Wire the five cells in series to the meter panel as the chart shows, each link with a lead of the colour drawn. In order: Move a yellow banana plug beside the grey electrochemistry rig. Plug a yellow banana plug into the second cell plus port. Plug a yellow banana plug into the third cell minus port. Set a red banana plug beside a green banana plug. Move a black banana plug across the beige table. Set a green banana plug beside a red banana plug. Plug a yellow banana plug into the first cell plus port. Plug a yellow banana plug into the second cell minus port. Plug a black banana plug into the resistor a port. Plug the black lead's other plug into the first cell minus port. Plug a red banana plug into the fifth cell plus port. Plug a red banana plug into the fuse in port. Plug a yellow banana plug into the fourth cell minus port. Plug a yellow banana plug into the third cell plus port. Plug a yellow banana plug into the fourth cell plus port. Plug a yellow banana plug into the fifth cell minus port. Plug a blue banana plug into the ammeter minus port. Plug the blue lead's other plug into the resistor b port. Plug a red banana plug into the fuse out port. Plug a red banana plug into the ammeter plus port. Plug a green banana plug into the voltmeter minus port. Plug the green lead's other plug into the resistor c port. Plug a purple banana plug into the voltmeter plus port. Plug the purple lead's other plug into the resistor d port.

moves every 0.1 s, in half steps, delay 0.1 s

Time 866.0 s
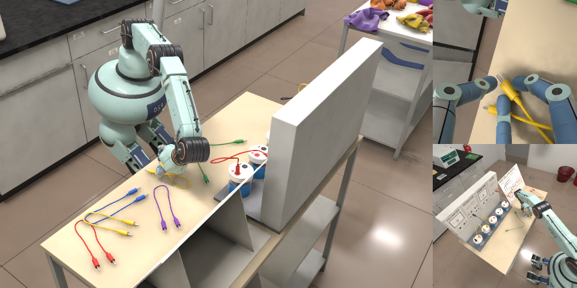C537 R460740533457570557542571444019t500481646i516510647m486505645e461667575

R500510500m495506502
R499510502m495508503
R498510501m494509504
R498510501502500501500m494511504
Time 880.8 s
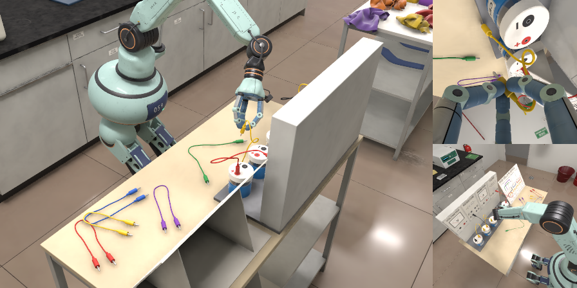C537 R527703538485571431519433428006t500491644i512504645m489503645e477613626

R542502494491496476500t500499500i492499497m507500497
R542506492494494479500m508499497
R543516488496494486500t500499501
R542524486
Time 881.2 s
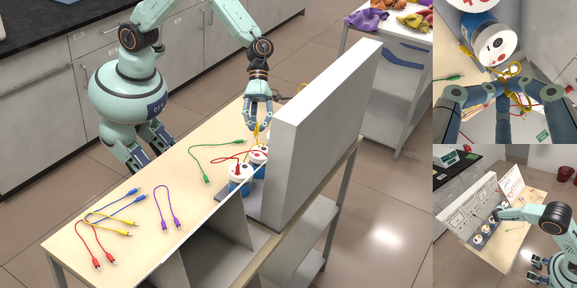C537 R536704536498568427511428432007t500490644i512504646m489503645e479614625

R533524489i493499497m507499497
R519518491
R507508496t500498501i495500499m504501499
R501504498
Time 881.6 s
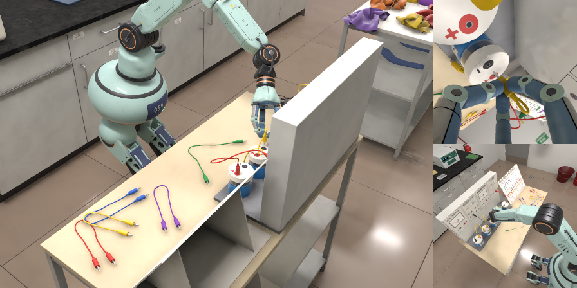C537 R541708534498568427511427432007t500490644i513504646m489503645e483619623

Ri495500498
hold
Rt500501500i494499497m505500498
Rt500502499i493498496m507499497
